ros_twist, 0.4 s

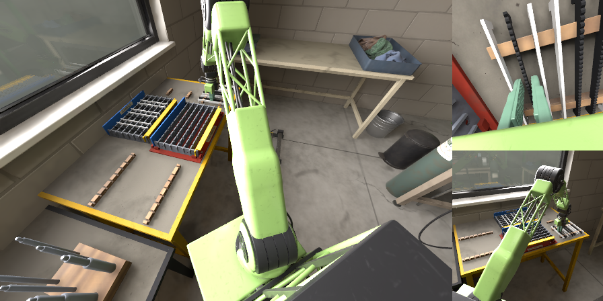R 910 -200 4, 0 0 -100, 73 -68 0, 15. Base. Camera 9 159 627, 58 -30 -76, -46 -89 0

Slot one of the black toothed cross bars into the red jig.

twist: {linear: {x: 0.000, y: 0.000, z: 0.000}, angular: {x: 0.00, y: 0.00, z: 0.00}}
gripper: {position: 0.000}
cmd_vel: {linear: {x: 0.000, y: 0.000}, angular: {z: 0.000}}
